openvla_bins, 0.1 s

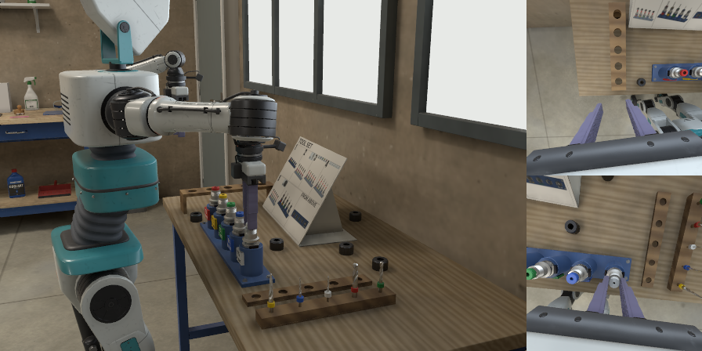R -33 121 1314, 1 97 23, 28 22 -93, 25. L -306 -156 1848, 1 97 24, 43 21 -88, 54. Base. Camera 580, -1 -97 -24

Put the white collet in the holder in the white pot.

128 128 128 128 128 128 91 128 128 128 128 128 128 108 128 128 128
